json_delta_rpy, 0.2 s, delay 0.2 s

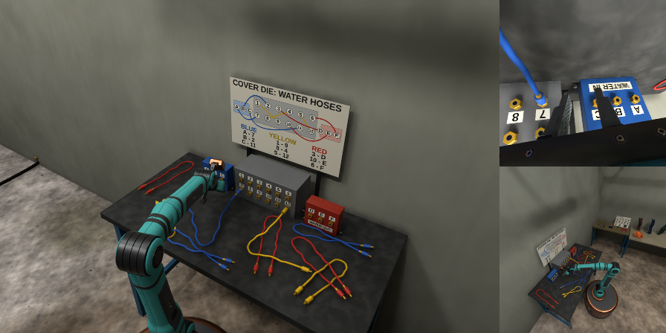R 655 -21 91, 67 -4 -74, 4 100 -1, 35. Base. Camera -718 -495 1220, 80 19 -57, 22 -97 0

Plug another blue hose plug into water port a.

{"arm": {"position": {"x": -11.9, "y": 49.8, "z": -0.2}, "rotation": {"roll": -0.4, "pitch": 1.8, "yaw": 11.3}}}
